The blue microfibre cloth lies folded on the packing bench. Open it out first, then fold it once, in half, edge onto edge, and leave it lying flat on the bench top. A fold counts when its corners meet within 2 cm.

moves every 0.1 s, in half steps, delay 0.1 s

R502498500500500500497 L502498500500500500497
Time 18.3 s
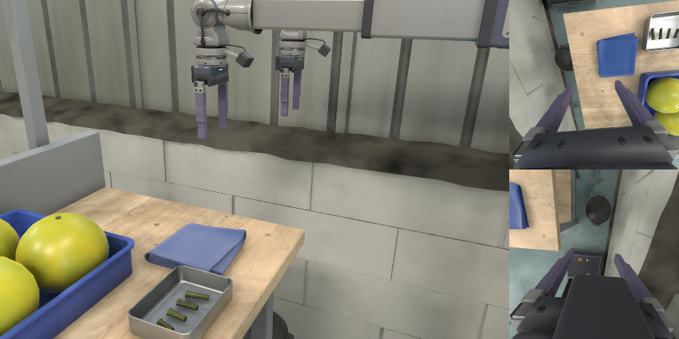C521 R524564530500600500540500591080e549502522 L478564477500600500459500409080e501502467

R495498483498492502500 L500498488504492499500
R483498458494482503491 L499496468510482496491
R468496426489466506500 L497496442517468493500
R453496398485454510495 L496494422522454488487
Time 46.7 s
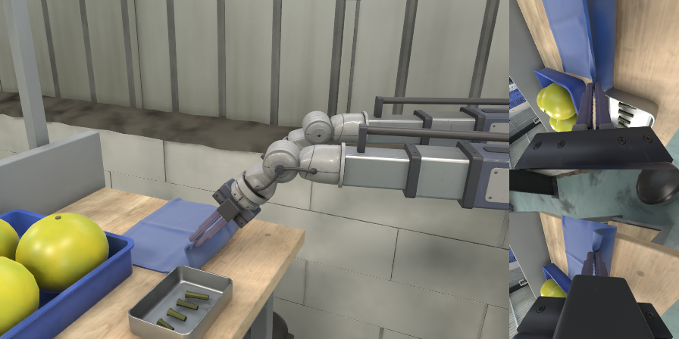C521 R492607491432572516566569468004e560561480 L469607436432572516566569469003e537561421

R401478542 L401478542
R401502542499500496500 L401502542500500498500
R403524542497500484500 L403524542496502485500
R407542539493500471500 L405542541493502471500
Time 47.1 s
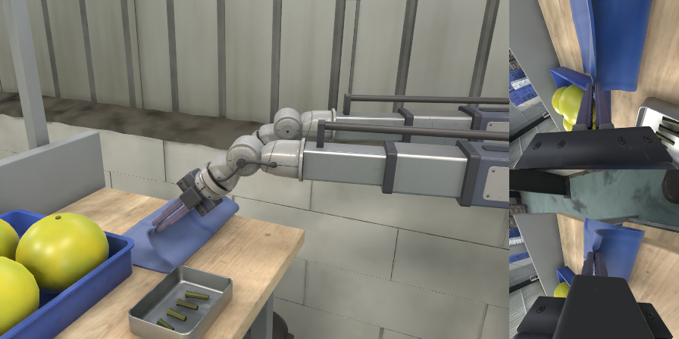C521 R472605499429569517563572469004e545561486 L449604444429569517562572469003e521561427

R413552538490500463500 L413552538492500463500
R428550532490500461500 L426550530490500461500
R444544527490500463500 L443544523490500463500
R465532520493500469500 L464530514493500471500
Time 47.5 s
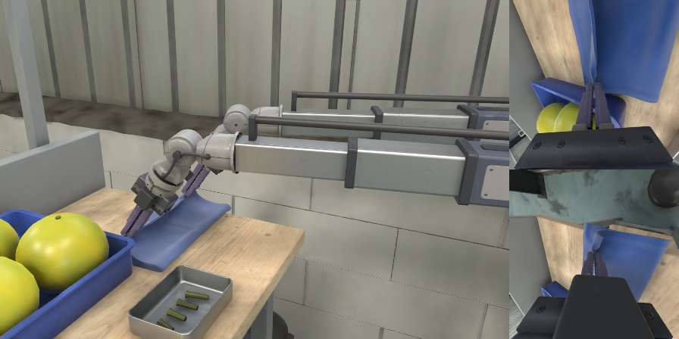C521 R455614506448584513577553465004e516561495 L432614450448584513577553465003e493561436

R480520513494500477533 L479520507495500479532
R493508505 L490508504
R498498502500500498500
R500494502501500504500 L500494502500500502500
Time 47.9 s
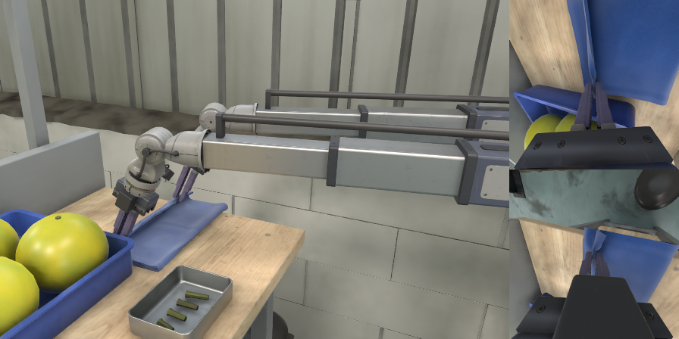C521 R451619509459591510584541464018e502561500 L428619452459591510583542464015e478561440

R500490500501500506500 L500490502501500506500
R498486502502500510500 L498484502504500512500
R496478503504500515500 L496478503504500515500
R494470503506500523500 L494470503505500521500
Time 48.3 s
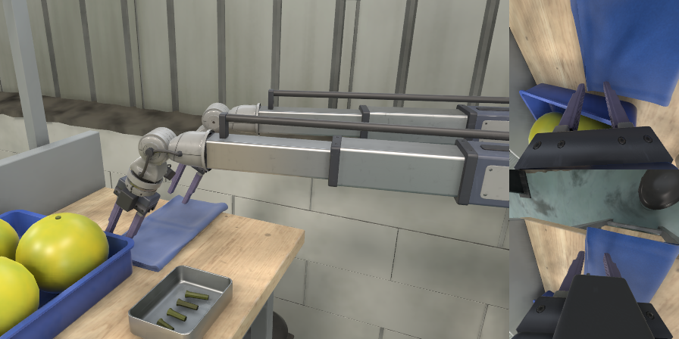C521 R450617509454588511581547465037e504561499 L427616452453588512580548465035e481561440

R494464503506500527500 L492464503506500525500
R494468503506500523500 L494468503506500523500
R496474503505500517500 L496474503505500517500
L498484502502500510500
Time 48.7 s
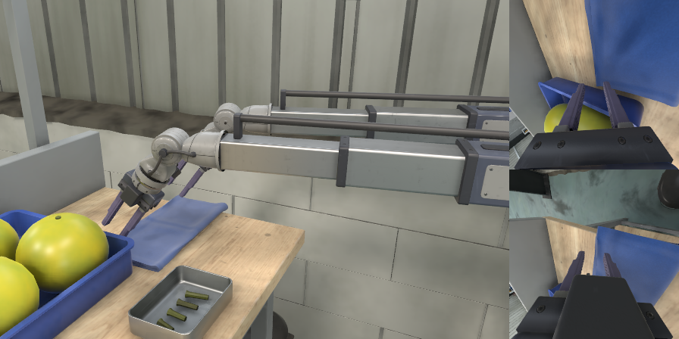C521 R449612509442580514573559466037e510561498 L425612453442580514573559467035e486561439

hold
R502496500
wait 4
R504496499
hold
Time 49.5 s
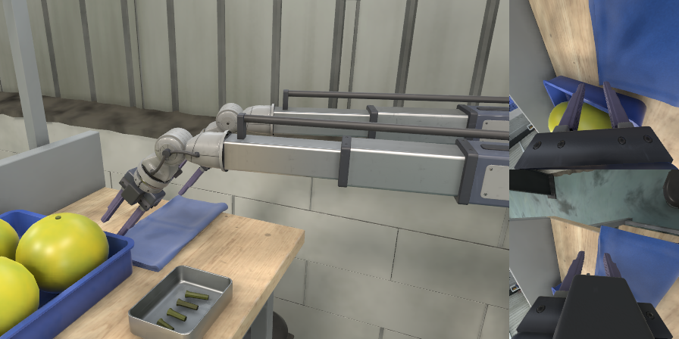C521 R449611509440578514572561467037e511561498 L425611453439578515571562467035e488561438

hold
L502496500
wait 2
R505502495490498500534 L508502497490496500534
R510506488479494497500 L515506496479492497500
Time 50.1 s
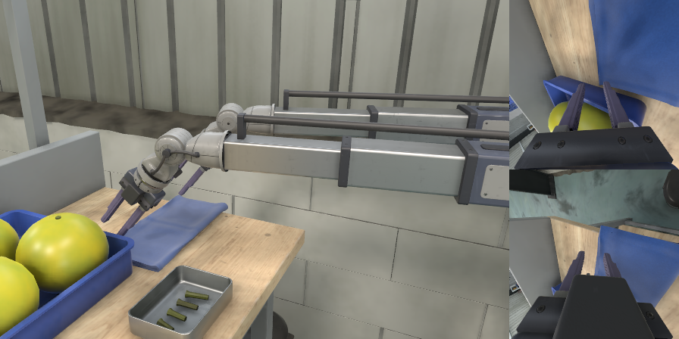C521 R449611509440578514572561467037e512561498 L425611453439578515571562467035e488561438

R518510483467490493500 L521508495467490493500
R521508478458486490500 L527508492458486490500
R525506476455484487500 L529506491455486487500
R526504474457484483500 L533504489457484483500
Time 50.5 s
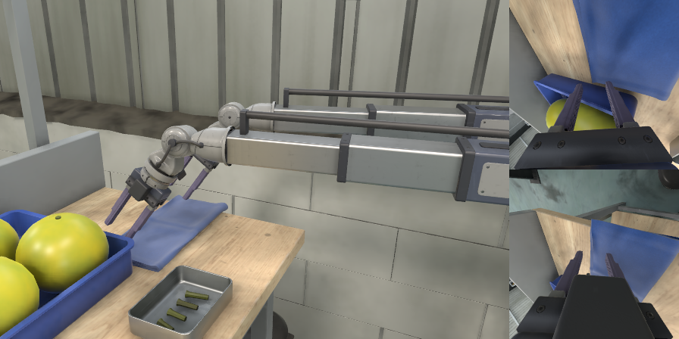C521 R452613505444582491577548459053e512561509 L429613452443582491577549459053e489561452

R528508475463486473500 L534508486463486473500
R531516479472488466500 L534516486472488464500
R532520483481490456500 L532522485481488456500
R530522485489490453500 L530522487489490453500
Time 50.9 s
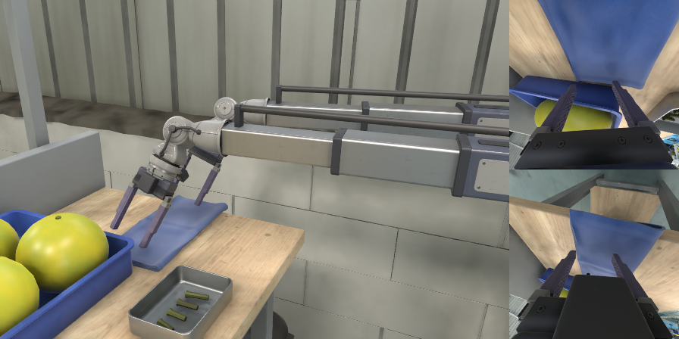C521 R457615501459586469587527458071e507561516 L435615449458585469586527457069e485561460

R523524490506494459500 L523524490506494459500
R517526493521496466500 L517526493521496464500
R509522494528498475500 L509524494528498475500
R506516499528500483500 L506516499528500483500
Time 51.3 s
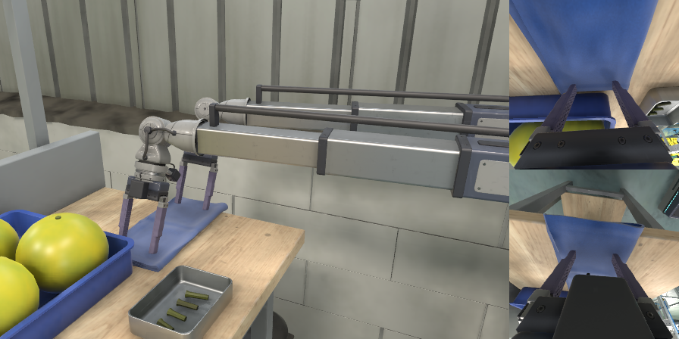C521 R461621499485594469592502461071e495561514 L439620448485594469592502462069e473561459

R504510501523500490500 L502508500523500490500
R506504501517500495500 L502504502517500493500
R504500501512500498500 L502500502512500496500
hold
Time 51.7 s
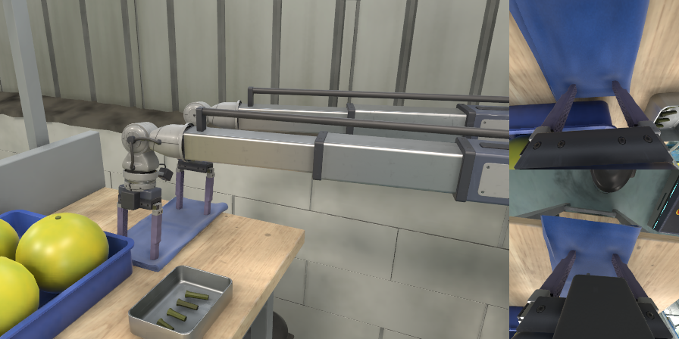C521 R462623499493599485592500462070e491561506 L440623447494599484592500462069e468561451

hold
hold
R504498501500494500500 L515498496500494500500
R506498501500488500500 L529498491500488500500
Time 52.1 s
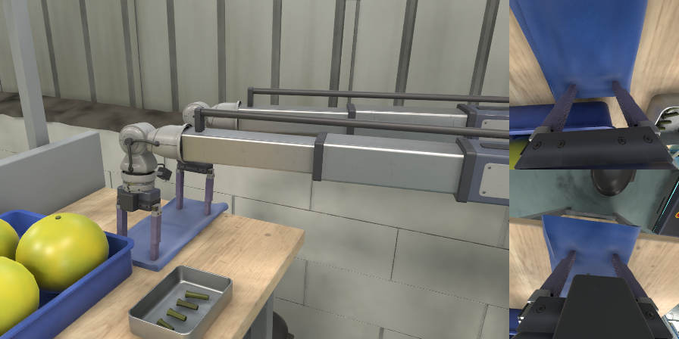C521 R462623499494599487592501462070e491561504 L440623447494599487592500462069e467561449

R508498501500486500500 L533498491498486500500
R506498501500490500500 L523498494498490500500
R504498501 L514498498
hold
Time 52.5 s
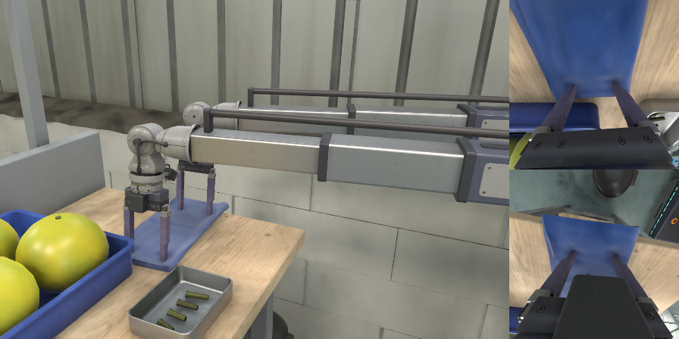C521 R463623499495599487595501469070e491561504 L445623446495599486595500469069e472561448

hold
L502498500
hold
R504498501500496500500 L510498498500496500500
R506498501502490500500 L521498495502492500500
R506500501504484499500 L537500490506484499500
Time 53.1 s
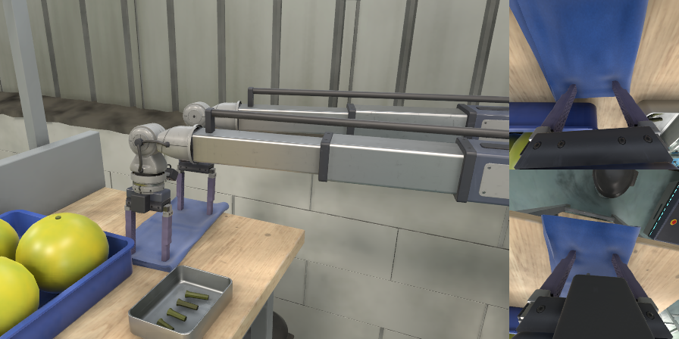C521 R463623499495599487596501471070e491561504 L446623446496599487596500471069e474561448

R508500499508478499500 L551500488508478499500
R508500497510474498500 L561500486510474496500
R510502496512472498500 L563502488510472496500
R508502497514470498500 L563502488514470498500
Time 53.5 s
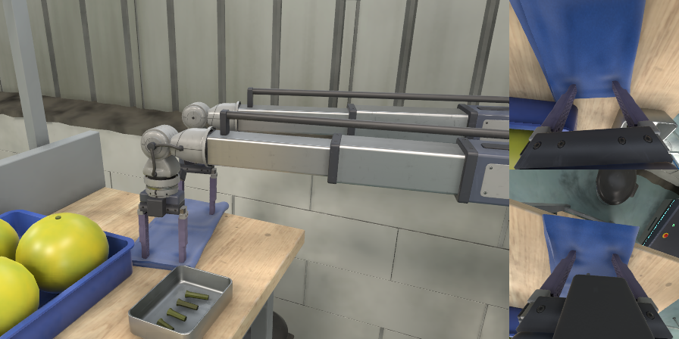C521 R464624499498600492599501485070e491561502 L455624444499600492599500485069e479561444

R503502495518468497500 L565502490518470499500
R499500494520468499500 L566500492520468499500
R495500493520466501500 L564500494520466499500
R493498493518464501500 L564498498518466501500
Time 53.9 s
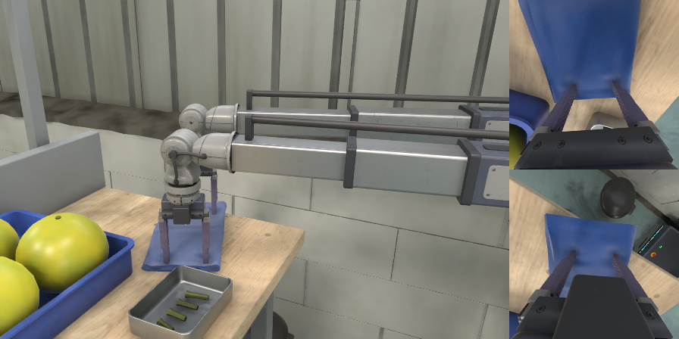C521 R465624498500600504600500505070e490561495 L467624442499600504600500506069e491561436

R493498491514464502500 L565498502514466502500
R492498489511464502500 L564498506511464502500
R492498487507462503500 L562498508508462501500
R486498478505460503500 L561498504504460501500
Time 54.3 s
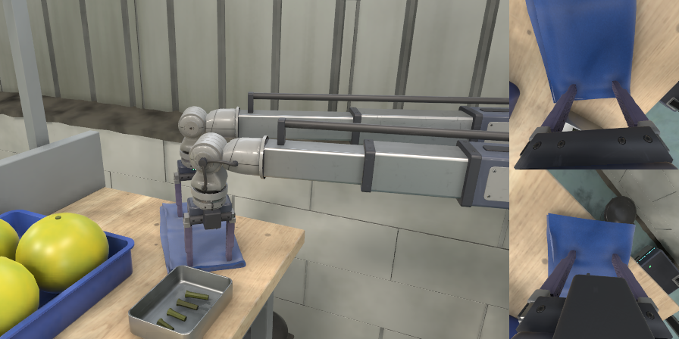C521 R464623496497599513596500528070e491561488 L479623442496599513596500529069e505561430

R481498469502458502500 L557498501502460500500
R475498459500458500500 L551498500500460500500
R473498456498458500500 L546498499500458500500
R475498457496460503500 L541498502500462500500
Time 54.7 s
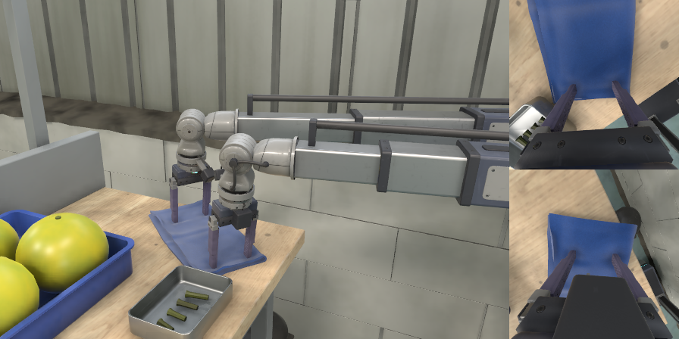C521 R461623490493599513585499553070e491561483 L490623443492599513585500553069e518561429

R480498461497464505500 L535498503500466498500
R485498468497472505500 L525498504500472498500
R490498473496478503500 L519498505498478500500
R493498483496486503500 L513498504498486500500
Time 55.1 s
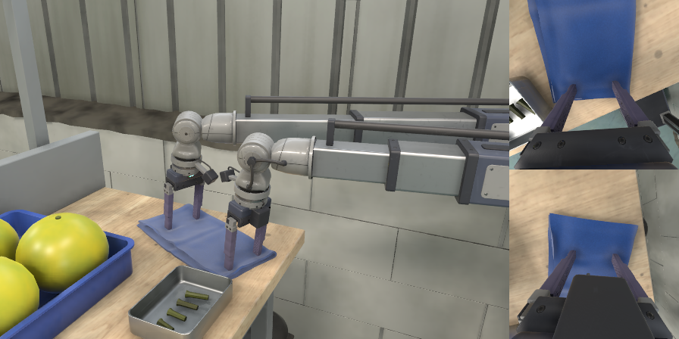C521 R457623483488599510571501570071e490561478 L496623443490599511571499570069e526561430

R494498489498494502497
R497498494498498502509
hold
hold
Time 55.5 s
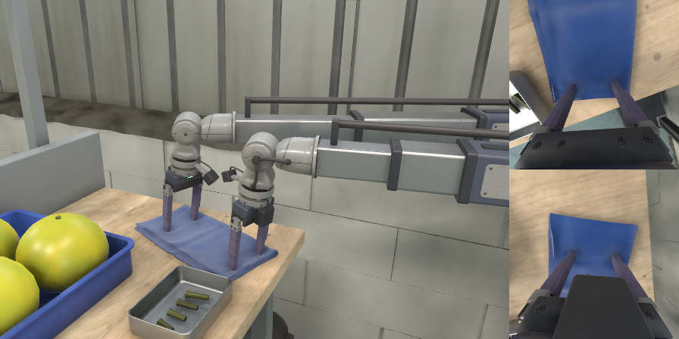C521 R457623482488599509568502573071e489561477 L497623443489599510568500573069e528561431

hold
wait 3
R498494498 L502494500
R498484498e498486502 L500484500e500486500
R500470498e500470502 L500470500e500470500
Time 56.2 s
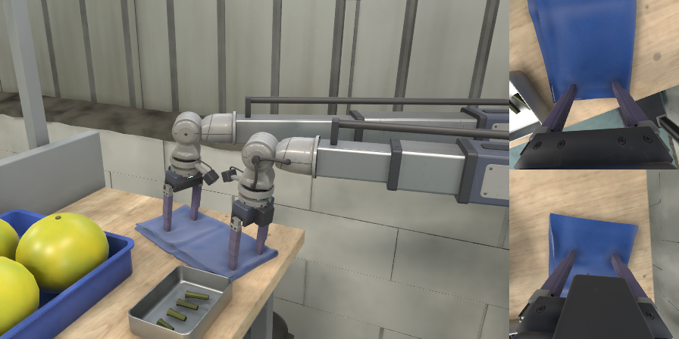C521 R457623482487599509568502573070e490561477 L497623443489599510568500573069e528561431

R502454500e502460502 L500452500e502460498
R502438502e504452501 L502438500e504452497
R502434502e502450500 L502434502e506450497
R502436500e502452500 L502436502e504452497
